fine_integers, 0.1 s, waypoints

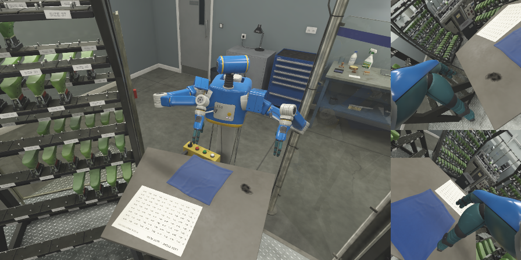R 503 -60 285, 0 -1 -100, 100 0 0, 96, tips 15 -12 123, 21 106 124, 4 106 125. L 468 399 296, 0 -1 -100, -100 0 0, 96, tips 15 12 123, 21 -106 124, 4 -106 125. Base. Camera 1509 269 1116, -76 -27 -59, -33 94 0
50349,-6040,28516,22171,22165,-124,9600,1504,-1200,12308,2121,10561,12426,405,10631,12533,46760,39925,29578,22162,-22182,87,9600,1515,1195,12311,2121,-10564,12425,406,-10617,12530,0,0,0

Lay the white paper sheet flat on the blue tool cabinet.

50482,-6855,28459,22207,22219,-24,9600,1500,-1198,12309,2123,10560,12426,403,10630,12534,46902,39106,29839,22204,-22204,1,9600,1513,1194,12311,2122,-10564,12425,406,-10617,12530,6576,1036,108
